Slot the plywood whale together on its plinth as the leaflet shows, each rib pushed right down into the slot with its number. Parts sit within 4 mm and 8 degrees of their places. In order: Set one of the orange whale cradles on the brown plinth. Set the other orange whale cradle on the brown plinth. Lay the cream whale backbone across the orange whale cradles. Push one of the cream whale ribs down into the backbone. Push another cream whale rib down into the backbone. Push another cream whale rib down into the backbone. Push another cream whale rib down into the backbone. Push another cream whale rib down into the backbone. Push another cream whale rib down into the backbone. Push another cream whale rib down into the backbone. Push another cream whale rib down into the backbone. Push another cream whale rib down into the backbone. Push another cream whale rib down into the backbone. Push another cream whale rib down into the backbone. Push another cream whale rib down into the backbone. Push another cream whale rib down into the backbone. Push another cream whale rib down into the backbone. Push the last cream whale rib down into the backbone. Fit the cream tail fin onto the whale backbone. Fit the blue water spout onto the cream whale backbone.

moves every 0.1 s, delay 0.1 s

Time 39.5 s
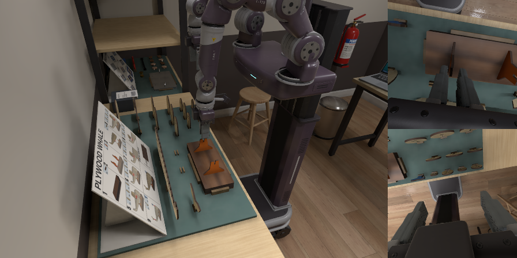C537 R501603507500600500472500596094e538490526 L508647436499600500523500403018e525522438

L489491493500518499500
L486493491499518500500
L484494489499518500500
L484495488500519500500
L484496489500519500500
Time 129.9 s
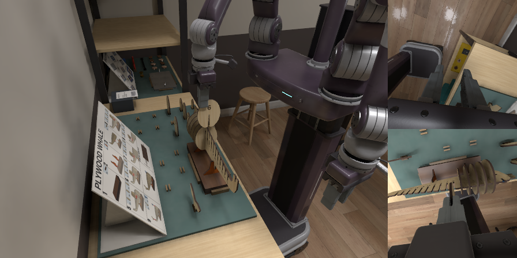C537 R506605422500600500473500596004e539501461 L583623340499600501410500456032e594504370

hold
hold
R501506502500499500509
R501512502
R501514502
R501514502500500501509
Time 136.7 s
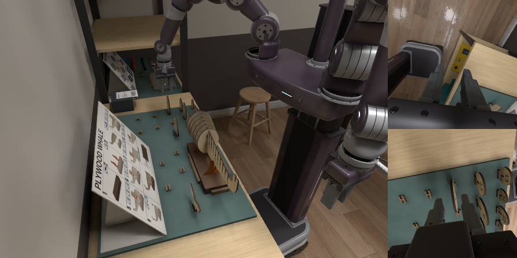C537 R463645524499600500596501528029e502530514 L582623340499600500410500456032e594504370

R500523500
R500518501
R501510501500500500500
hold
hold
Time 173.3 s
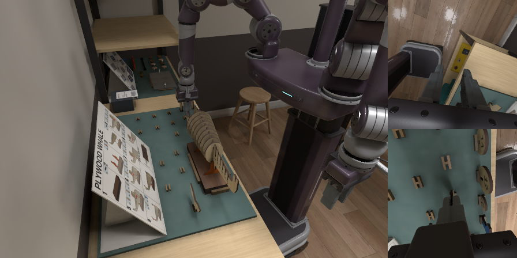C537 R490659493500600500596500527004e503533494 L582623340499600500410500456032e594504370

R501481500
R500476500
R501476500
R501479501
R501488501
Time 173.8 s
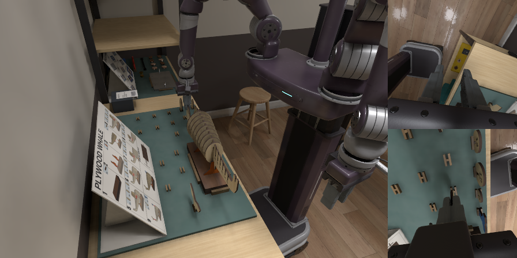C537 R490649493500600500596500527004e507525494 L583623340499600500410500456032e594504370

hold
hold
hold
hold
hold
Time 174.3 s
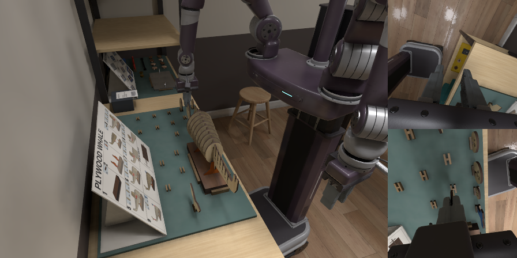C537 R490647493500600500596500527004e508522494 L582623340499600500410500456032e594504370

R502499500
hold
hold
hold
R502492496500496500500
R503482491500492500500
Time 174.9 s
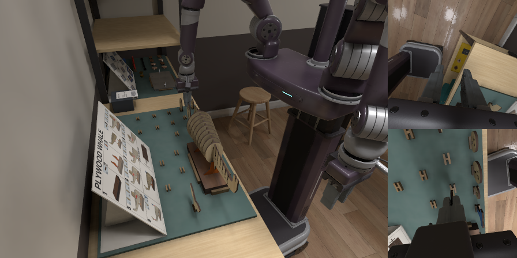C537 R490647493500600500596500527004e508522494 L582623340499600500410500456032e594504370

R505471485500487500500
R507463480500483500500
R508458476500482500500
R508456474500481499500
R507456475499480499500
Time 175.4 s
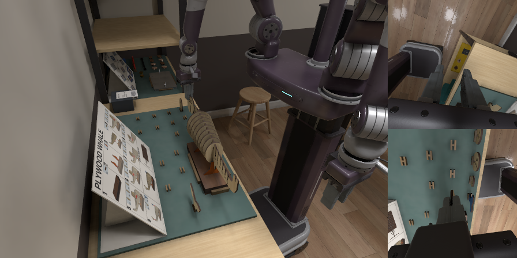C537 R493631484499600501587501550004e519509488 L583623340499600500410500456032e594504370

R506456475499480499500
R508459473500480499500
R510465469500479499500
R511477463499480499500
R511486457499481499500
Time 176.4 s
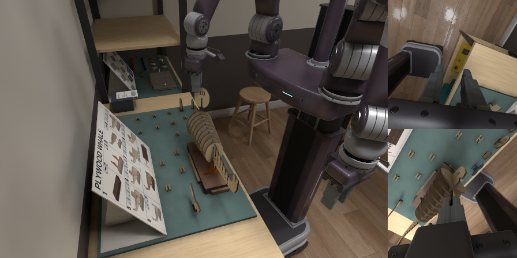C537 R501606448500600501536499593004e538496475 L582623340499600500410500456032e594504370

R510503453499481500500
R511505451499480499500
R512506451499480499500
R513506451499480500500
R513507452498480500500
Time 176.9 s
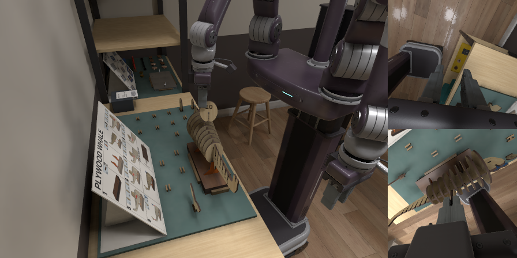C537 R506608424500600501503499600004e538501461 L583623340499600500410500456032e594504370

R511507456498482500500
R509507463499484500500
R507510476499489500500
R504512488499495500500
R502508496
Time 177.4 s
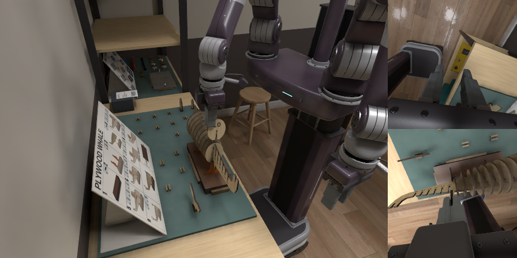C537 R512612403499600501474499596004e539510448 L583623340499600500410500456032e594504370

hold
hold
hold
hold
hold
hold
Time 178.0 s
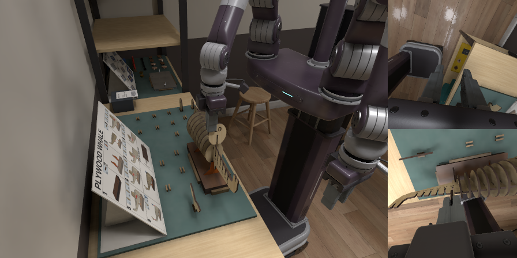C537 R512614401499600500473500596004e539511447 L583623340499600501410500456032e594504370

R500499502
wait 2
R500499501
R500500501500499500509
R501506501
R502513500
R501517500499500500509
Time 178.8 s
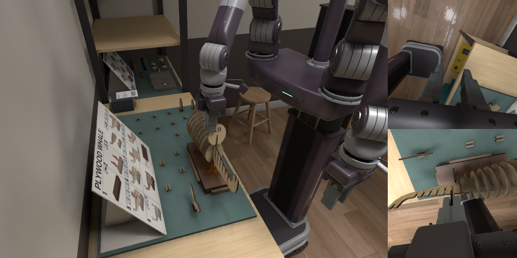C537 R512615401500600501472499596004e538512446 L583623340499600501410500456032e594504370

R501519501
R501523502
R502528502
R501530502
R501529502
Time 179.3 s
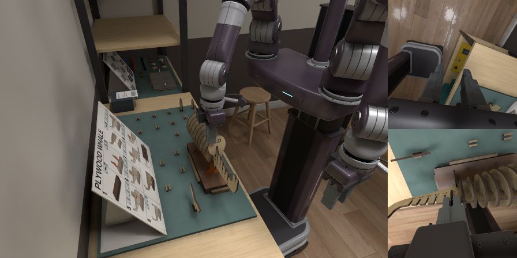C537 R512627401500600500472500596005e536519442 L583623340499600500410499456032e594504370

R501524502
R501515501
R501507501
hold
hold
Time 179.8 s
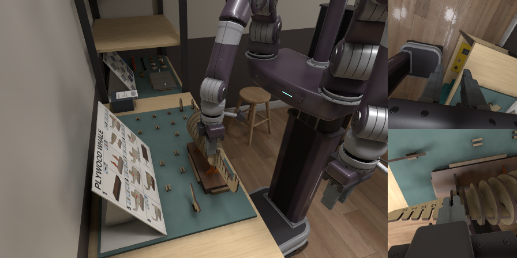C537 R512638401500600500472500596005e534526439 L583623340499600501410500456032e594504370

R500499502
R500499502500500500514
R500499502500500500507
hold
hold
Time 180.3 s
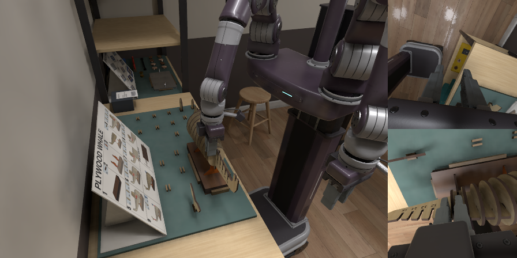C537 R512638401500600500472500596012e534526439 L583623340499600501410500456032e594504370

R501498501
R501492501
R501485501
R501479501
R501475502500501500504
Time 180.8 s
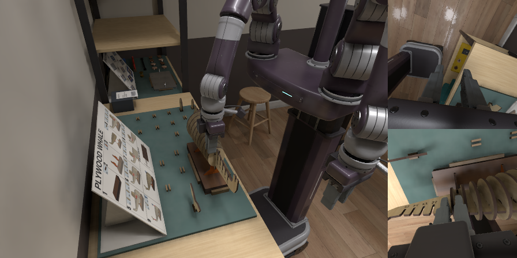C537 R512635401500600500472500596012e535524440 L583623340499600501410500456032e594504370

R500475507500505500500
R497478516501510499500
R492485531500513499500
R488491545500515500500
R486495554500517500500
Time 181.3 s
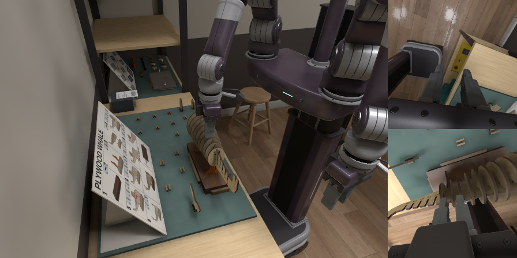C537 R510624410500600499487501599016e536515447 L583623340499600501410500456032e594504370

R486497558501518500505
R486497558501518500500
R486496556501518500500
R486496556501518500500
R486499556501518500500
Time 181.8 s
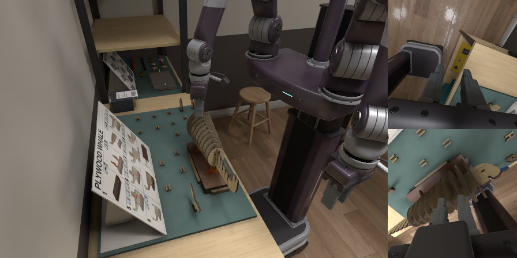C537 R503622439500600499520501598021e531507463 L583623340499600501410500456032e594504370

R488502550501516500500
R489504544501514500504
R491507539501512500500
R491509537501512501500
R490513541501514501500
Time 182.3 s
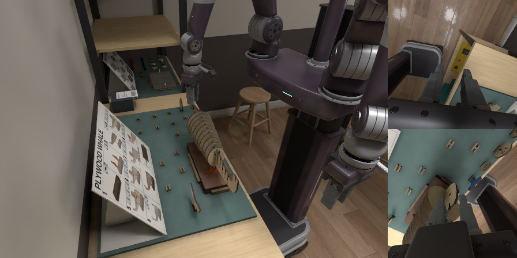C537 R496624463501600499545501589025e526505476 L582623340499600501410500456032e594504370

R487516548501517500500
R485518552501518500500
R485519553501517501505
R486519554501518501500
R488518554501518500500
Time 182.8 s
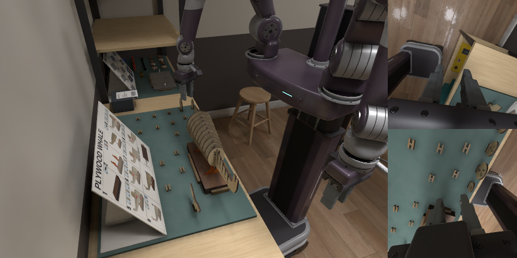C537 R489633488500600499570500572030e516511490 L582623340499600501410500456032e594504370

R488517554501518500500
R487517555501518501500
R486517556501518501500
R486517555501518501505
R488516551502517500500
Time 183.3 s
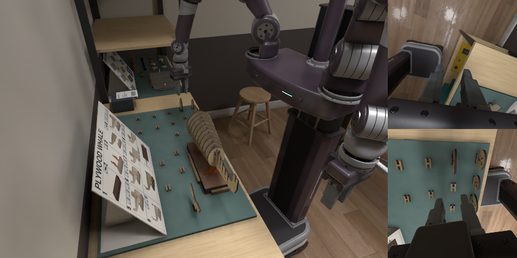C537 R482643516501600498589500545030e509520509 L582623340499600501410500456032e594504370

R490517546502515500500
R494518529501509501500
R498518513501504501505
R500511504501501501497
hold
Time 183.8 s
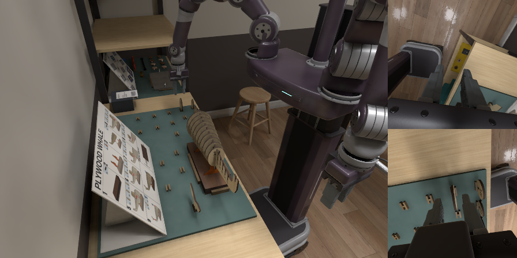C537 R478652532501600499596500528032e506531522 L582623341499600500410499456032e594504370

hold
hold
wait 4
R501500499
hold
hold
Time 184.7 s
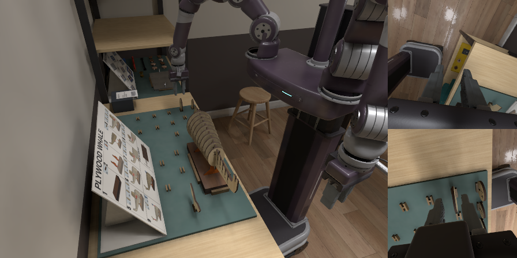C537 R478652532500600500596500528032e505532522 L582623340499600500410500456032e594504370

hold
R502508500500500500494
R503518499500500500490
R502521499
R501517500501501500500
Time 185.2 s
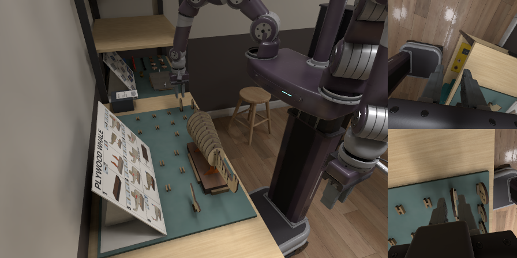C537 R479658532500600500596500528022e504535522 L582623340499600500410500456032e594504370

R502509500
hold
R501499500
R501499500500499500478
hold
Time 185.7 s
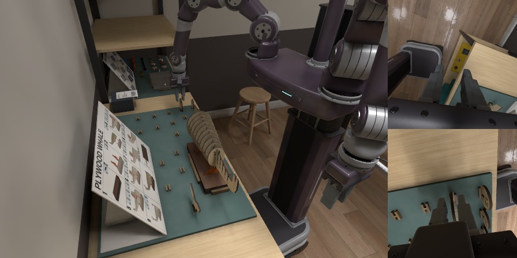C537 R479661532500600500596500527016e503539522 L582623340499600500410500456032e594504370

hold
hold
hold
hold
R501494500
R502489500
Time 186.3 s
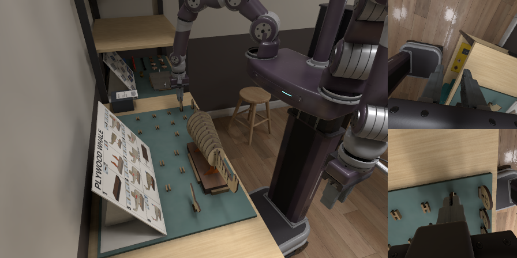C537 R479661532500600500596499528004e503539522 L582623340499600500410500456032e594504370

R502481500
R502475499
R501474499
R501479499
R501488500
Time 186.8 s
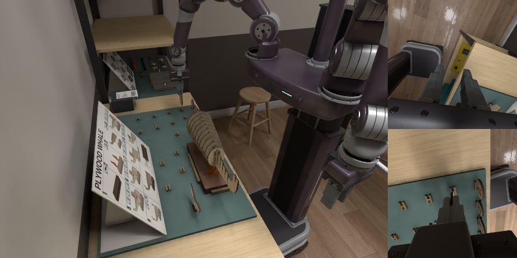C537 R479650531500600501596500528004e506531521 L582623340499600500410500456032e594504370

R501496500
hold
hold
R503495493500497500500
R506489483500494500500
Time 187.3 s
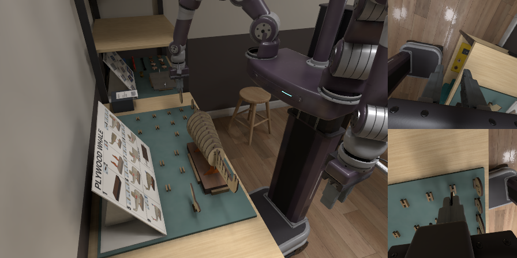C537 R479649531501600500596499528004e507528521 L582623340499600500410500456032e594504370

R509481471500490500500
R512475462499486500500
R513471455499484500500
R514470453499484500500
R514471453499484499500
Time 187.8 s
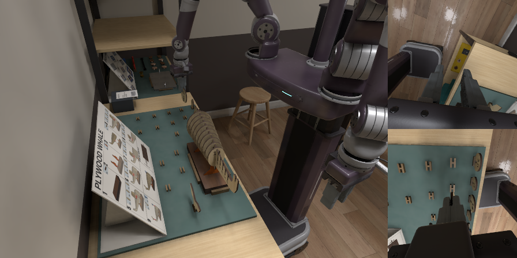C537 R484637513500600501587500549004e511517509 L582623340499600500410500456032e594504370

R514472453499483499500
R513471452499483499500
R513471453499483499500
R513471454499483499500
R514471455498484500500
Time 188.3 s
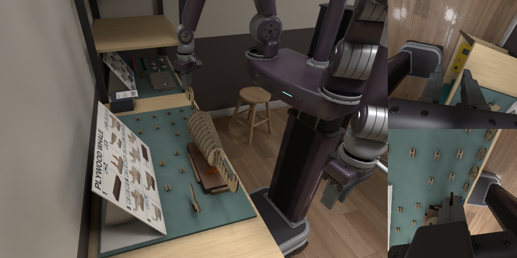C537 R490622488500600502568499573004e522504492 L582623340499600500410500456032e594504370

R514472454498484499500
R513474452499483499500
R513480449499483499500
R513486447499483499500
R513491449499484499500
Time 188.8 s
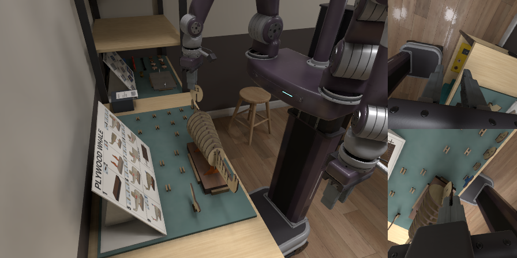C537 R497609462499600501543499590004e534497481 L583623340499600500410500456032e594504370

R512495454498485499500
R511499462498488499500
R510502468499490500500
R510503463499488500500
R512502454499485500500
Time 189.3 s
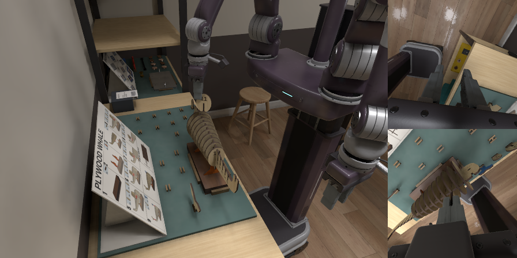C537 R503608440500600501520499598004e537498471 L583623340499600500410500456032e594504370

R513502448499484500500
R514503447499483500500
R515505448499483499500
R515507448498483499500
R513508452498485500500
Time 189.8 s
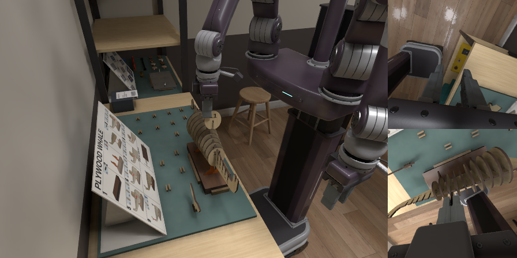C537 R510610412500600501490499599004e538505455 L583623340499600500410500456032e594504370

R512509458499486500500
R508512471499491500500
R504514485498496500500
R501509495499498500500
hold
